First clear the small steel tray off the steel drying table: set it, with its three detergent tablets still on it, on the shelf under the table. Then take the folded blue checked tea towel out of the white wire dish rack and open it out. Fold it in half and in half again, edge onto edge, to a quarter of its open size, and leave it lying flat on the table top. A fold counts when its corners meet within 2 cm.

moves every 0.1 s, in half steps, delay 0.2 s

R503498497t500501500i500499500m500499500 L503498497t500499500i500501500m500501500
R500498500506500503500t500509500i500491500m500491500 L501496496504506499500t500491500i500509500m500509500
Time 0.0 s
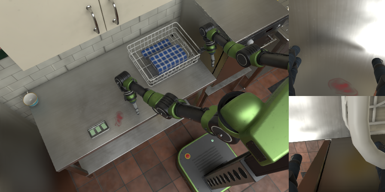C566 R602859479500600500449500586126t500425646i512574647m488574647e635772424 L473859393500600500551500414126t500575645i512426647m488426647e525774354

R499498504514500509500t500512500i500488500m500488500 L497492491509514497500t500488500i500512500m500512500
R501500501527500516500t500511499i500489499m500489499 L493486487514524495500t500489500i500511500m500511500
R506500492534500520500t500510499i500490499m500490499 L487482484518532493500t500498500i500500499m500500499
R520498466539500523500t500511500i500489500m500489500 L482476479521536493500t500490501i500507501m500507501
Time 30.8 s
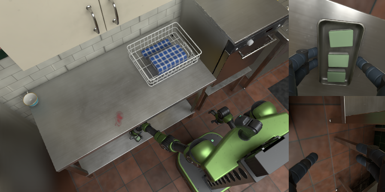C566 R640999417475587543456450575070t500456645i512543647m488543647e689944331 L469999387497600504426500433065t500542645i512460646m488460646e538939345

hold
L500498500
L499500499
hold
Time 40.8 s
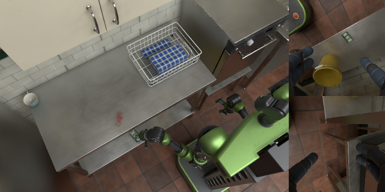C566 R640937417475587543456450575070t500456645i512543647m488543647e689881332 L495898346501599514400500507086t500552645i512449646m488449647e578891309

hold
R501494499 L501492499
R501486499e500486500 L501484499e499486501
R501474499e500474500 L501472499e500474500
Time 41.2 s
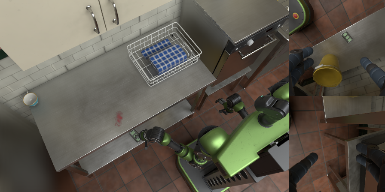C566 R640937417475587543456450575070t500456645i512543647m488543647e689882332 L495898346501599514400500507086t500552645i512449646m488449647e578891309

R500462500e500460500 L500462500e500460500
R500452500e500454500 L500452500e499454501
R500440500e500450500 L500442500e494450503
R500436500e500448500 L501436499e493448504
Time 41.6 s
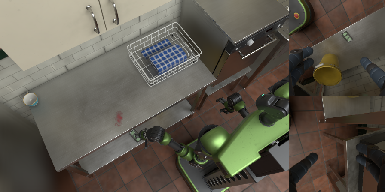C566 R640933417475587543456450575070t500456645i512543647m488543647e689878331 L495893346501599514400500507086t500552645i512449646m488449647e578887309

R500438500e500448500 L501438499e494448503
R500444500e500448500 L501442499e496448501
R501448499e500448500 L500448500e500448500
R501448499e500448500 L500448500e500448500
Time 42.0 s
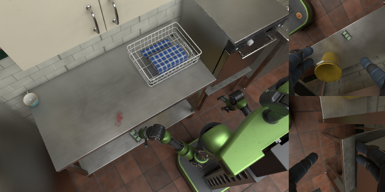C566 R640922417475587543456450575070t500456645i512543647m488543647e689870332 L495883346501599514400500507086t500552645i512449646m488449647e577879309

R501448499e500448500 L501448499e500448500
R500448500e500448500 L501448499e500448500
R500446500e500448500 L501446499e499448501
R500448500e500448500 L500448500e500448500
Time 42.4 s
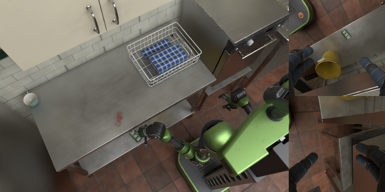C566 R640913417475587543456450575070t500456645i512543647m488543647e689861332 L495874346501599514400500507086t500552645i512449646m488449647e577870309

R501448499e500448500 L500448500e500448500
R501448499e500448500 L501446499e500448500
R501448499e500448500 L503448500e500448500
R500450500e500448500 L501450499e501448499
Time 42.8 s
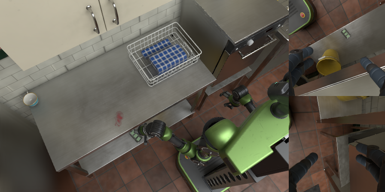C566 R639905417475587543456450575070t500456645i512543647m488543647e689852332 L495865346501599514400500507086t500552645i512449646m488449647e577861309

R500450500e500448500 L501450499e500448500
R500448500e500448500 L501448499e500448500
R503446500e500448500 L501446499e499448501
R503448500e500448500 L500446500e500448500
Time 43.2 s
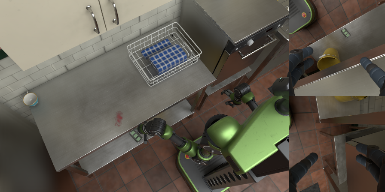C566 R639896417475587543456450575070t500456645i512543647m488543647e689843332 L495857346501599514400500507086t500552645i512449646m488449647e577852309

R501448499e500448500 L500446500e500448500
R500448500e500448500 L500448500e500448500
R500448500e500448500 L503448500e500448500
R500448500e500448500 L501448499e500448500
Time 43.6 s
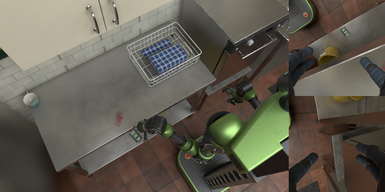C566 R640887417475587543456450575070t500456645i512543647m488543647e689834332 L495847346501599514400500507086t500552645i512449646m488449647e577844309

R501450499e500448500 L501450499e501448499
R501456499e500448500 L501456499e506448497
R501466499e500454500 L501466499e509454497
R501478499e500468500 L501478499e506468497
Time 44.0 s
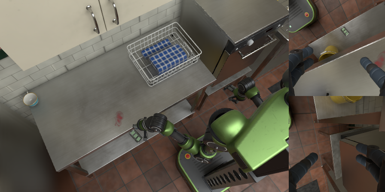C566 R639879417475587543456450575070t500456645i512543647m488543647e689826332 L495839346501599514400500507086t500552645i512449646m488449647e577835309

hold
hold
hold
L507488530497510500500t500496500i500503500m500503500
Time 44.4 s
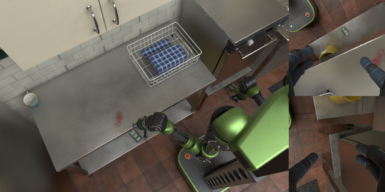C566 R640875417475587543456450575070t500456645i512543647m488543647e689819332 L495836346501599514400500507086t500552645i512449646m488449647e578829309

L513480562493518498500t500488500i500511500m500511500
L520472598492526500500t500487501i500512500m500512500
L523468618492530500500t500487500i500512500m500512500
L524464628494532503500t500488500i500512500m500512500
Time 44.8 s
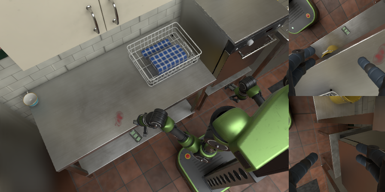C566 R640875417475587543456450575070t500456645i512543647m488543647e689819332 L496834352502599511401500514073t500545645i512455647m488455647e576829310

L525462632494532503500t500488500i500512500m500512500
L527464630496530504500t500490500i500512500m500512500
L528466632497530503500t500496500i500503500m500503500
L529472630497530503500t500498500i500502500m500502500
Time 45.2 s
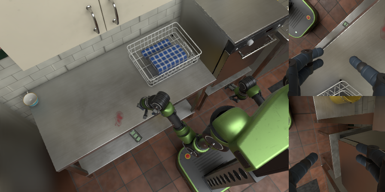C566 R639875417475587543456450575070t500456645i512543647m488543647e689819332 L500828373502600506405500531044t500530645i512469647m488470647e566828318

L531474632497530503500t500497499i500503499m500503499
L531480632497530503500t500491497i500508498m500508498
L531484632497528503500t500498500i500501500m500501500
L534490632497528503500t500494499i500504499m500504499
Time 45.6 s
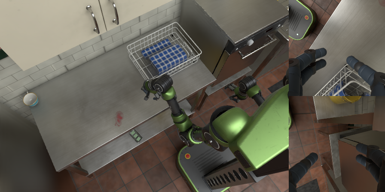C566 R640875417475587543456450575070t500456645i512543647m488543647e689819331 L505824396501600503412499547034t500526645i512474646m488474646e558825331

L534496632497528503500t500503502i500499501m500499501
L535500631499528501500m500499501
L534502632499528501500t500504501
L535504631501528501500
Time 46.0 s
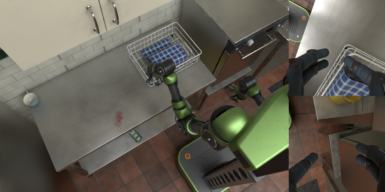C566 R640875417475587543456450575070t500456645i512543647m488543647e689819331 L510823418500600500421500561028t500522645i512477646m488477646e555820345

L535504631504528501500
L534504629506528500500
L532504625506526500500
L527504605501522499500
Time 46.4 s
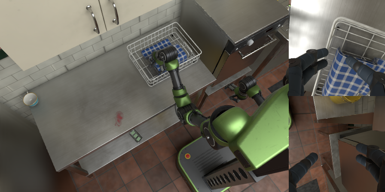C566 R640875417475587543456450575070t500456645i512543647m488543647e689819331 L516824441499600500432499574032t500525645i512476646m488476647e555814358

L523502581499518499500
L512500547
hold
hold
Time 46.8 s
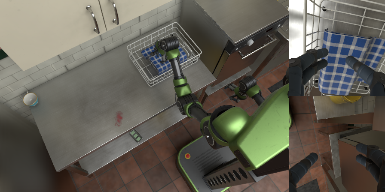C566 R640875417475587543456450575070t500456645i512543647m488543647e689819331 L520824459500600500442500582032t500525645i512476646m488476647e555806369

hold
hold
hold
hold
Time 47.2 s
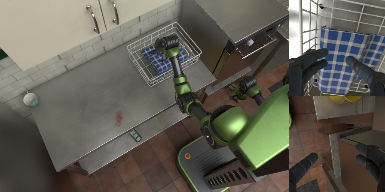C566 R640875417475587543456450575070t500456645i512543647m488543647e689819331 L521824460500600500443500582032t500525645i512476646m488476647e554805371

hold
hold
L499518496
L499538496
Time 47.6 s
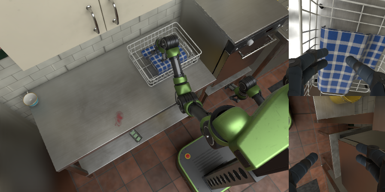C566 R640875417475587543456450575070t500456645i512543647m488543647e689819331 L521824460500600500443500582032t500525645i512476646m488476647e554805371

L499554496
L500558497
L501556499
L501550499
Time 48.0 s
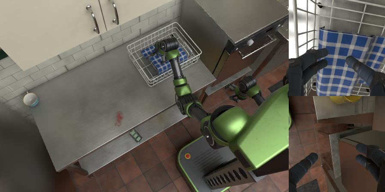C566 R640875417475587543456450575070t500456645i512543647m488543647e689819331 L520831460500600500443500582032t500525645i512476646m488476647e555806369

L501534499
hold
hold
hold
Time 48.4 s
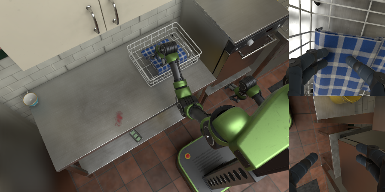C566 R640875417475587543456450575070t500456645i512543647m488543647e689819331 L520839460500600500443500582032t500525645i512476646m488476647e556808367

hold
hold
L500500497
L500502497
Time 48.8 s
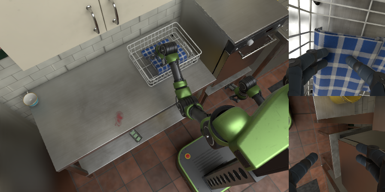C566 R640875417475587543456450575070t500456645i512543647m488543647e689819331 L520839460500600500443500582032t500525645i512476646m488476647e556808367

L500504497
L500504497
L500504497
L500504497
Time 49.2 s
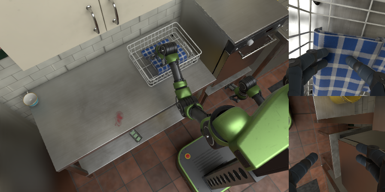C566 R640875417475587543456450575070t500456645i512543647m488543647e689819331 L520839460500600500443500582032t500525645i512476646m488476647e556808367

hold
hold
hold
L501500499
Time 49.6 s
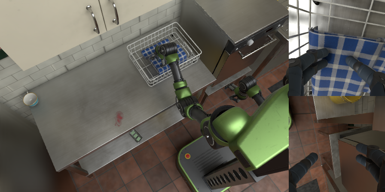C566 R640875417475587543456450575070t500456645i512543647m488543647e689819331 L520840460500600500443500582032t500525645i512476646m488476647e556808366

Lt500495500i500504500m500505500
hold
L500502497i500504500m500505500
Lt500495500i500504500m500505500
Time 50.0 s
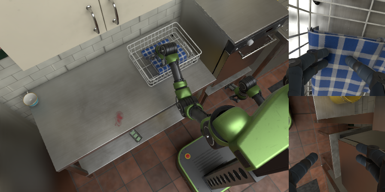C566 R640875417475587543456450575070t500456645i512543647m488543647e689819331 L520840460500600500443500582028t500523645i512478646m488478647e556808366

Lt500495500i500504500m500505500
Lt500495500i500504501m500505500
Lt500495500i500504501m500505500
Lt500495500i500504500m500505500
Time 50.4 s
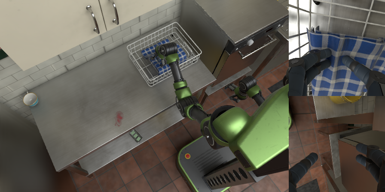C566 R640875417474587543456450575070t500456645i512543647m488543647e689819331 L520840460500600500443500582018t500518646i512482646m488483647e556808366

Lt500495500i500505500m500506500
Lt500494500i500505500m500506500
Lt500494499i500505500m500506499
Lt500493499i500505500m500506499
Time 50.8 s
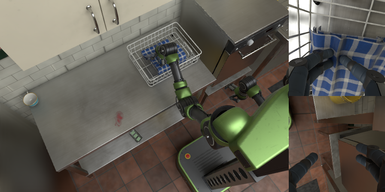C566 R640875417474587543456450575070t500456645i512543647m488543647e689819331 L520840460500600500443500582009t500514646i512487647m488488647e556808366

Lt500494500i500505500m500506500
Lt500494500i500505500
Lt500499499i500506499m500506499
Li500507500m500503499
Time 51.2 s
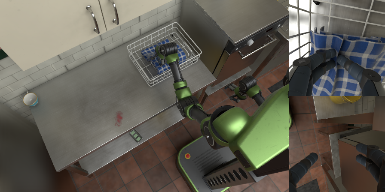C566 R640875417474587543456450575070t500456645i512543647m488543647e689819331 L520840460500600500443500582000t500509647i512491647m488492648e556808366

Li500507499
Li500504499
Lt500490496i500505497m500507497
Lt500482492i500511494m500513494
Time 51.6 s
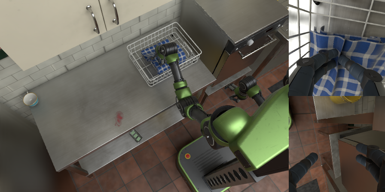C566 R640875417474587543456450575070t500456645i512543647m488543647e689819331 L520840460500600500443500582000t500511647i512495648m488493647e556808366

Lt500476487i500517491m500518491
hold
hold
hold
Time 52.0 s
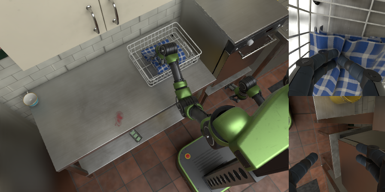C566 R640875417474587543456450575070t500456645i512543647m488543647e689819331 L520840460500600500443500582000t500509646i512494647m488494647e556808366

hold
hold
hold
L498490507
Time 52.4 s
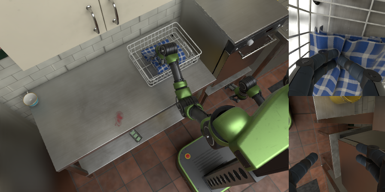C566 R640875417474587543456450575070t500456645i512543647m488543647e689819331 L520840460500600500443500582000t500509646i512495647m488494647e556808366

L494482517
L491480531i500516492
L488486539
L487494547t500480489
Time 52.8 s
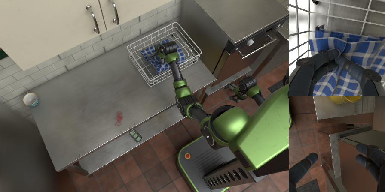C566 R640875417475587543456450575070t500456645i512543647m488543647e689819331 L520839462500600500443500582000t500507645i512495646m488495647e555808368

L485496548
L485498548
L487500544
L491500528
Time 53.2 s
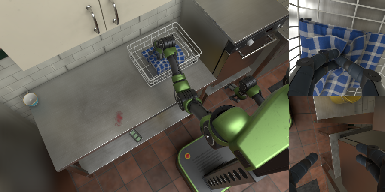C566 R640875417475587543456450575070t500456645i512543647m488543647e689819331 L518838470500600500443500582000t500507645i512495646m488495647e553801374

L496498513
hold
hold
hold
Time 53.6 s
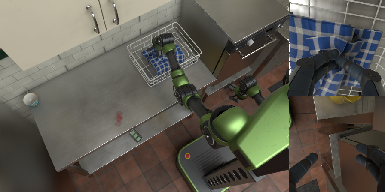C566 R640875417475587543456450575070t500456645i512543647m488543647e689819331 L516838475500600500443500582000t500507645i512495646m488495647e552796379

hold
hold
hold
hold
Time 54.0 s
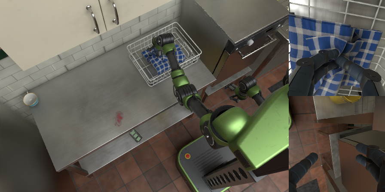C566 R640875417475587543456450575070t500456645i512543647m488543647e689819331 L516838475500600500443500582000t500507645i512495646m488495647e552796379

hold
Lt500486492i500510494m500511494
Lt500501498i500496498m500497498
Lt500514500i500484500m500485500
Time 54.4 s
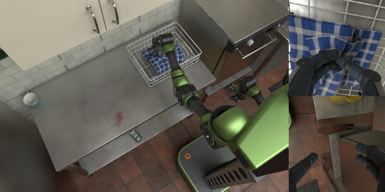C566 R640875417475587543456450575070t500456645i512543647m488543647e689819331 L516838475500600500443500582000t500507645i512495646m488495647e552796379

Lt500518501i500482501m500482500
Lm500485501
Lt500507501i500493501m500493501
Li500498500
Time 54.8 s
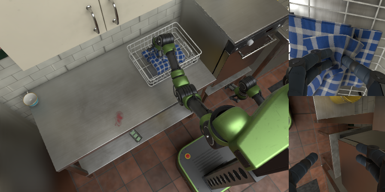C566 R640875417475587543456450575070t500456645i512543647m488543647e689819331 L516838475500600500443500582023t500521645i512481646m488481646e552796379

hold
hold
hold
Lt500499500
